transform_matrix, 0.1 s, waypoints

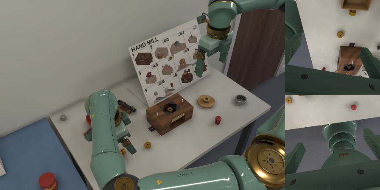R 412 10 1167, 0 0 -100, 0 -100 0, 110. L 479 337 988, -3 -32 -95, 97 -25 5, 110. Base. Camera -11 649 1731, 57 -45 -69, -64 -77 -2
right matrix: 1.000 0.000 -0.001 0.412 0.000 -1.000 0.000 0.010 -0.001 0.000 -1.000 1.167; gripper: 0.110
left matrix: 0.253 0.967 -0.033 0.479 0.915 -0.251 -0.315 0.337 -0.313 0.050 -0.948 0.988; gripper: 0.110
base: 0.000 0.000 0.000

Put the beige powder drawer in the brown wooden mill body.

right matrix: 1.000 0.001 -0.001 0.411 0.001 -1.000 0.000 0.010 -0.001 0.000 -1.000 1.167
left matrix: 0.156 0.988 -0.021 0.505 0.980 -0.157 -0.121 0.340 -0.123 -0.002 -0.992 0.998
